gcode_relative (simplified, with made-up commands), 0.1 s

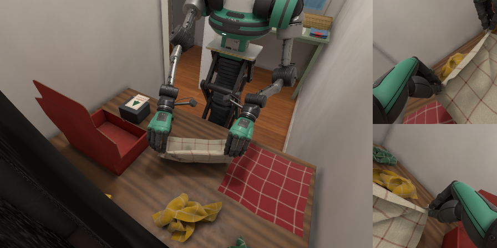R 722 26 145, 41 16 -90, 83 34 44, 0, tips 14 37 126, 21 50 126, 3 49 126, -13 47 122, -28 49 109. L 604 237 146, 45 0 -89, -89 -1 -45, 0, tips 15 -38 126, 21 -51 126, 2 -49 126, -13 -47 122, -28 -49 109. Base. Camera 1049 301 694, -62 -34 -70, -51 86 4

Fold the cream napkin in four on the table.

T1 G91 G1 X-2.6 Y-0.8 Z-0.2 A-0.2 B0.8 C-1.0 S0.0
T2 G91 G1 X-2.6 Y-1.2 Z-0.3 A0.0 B0.7 C0.0 S0.0
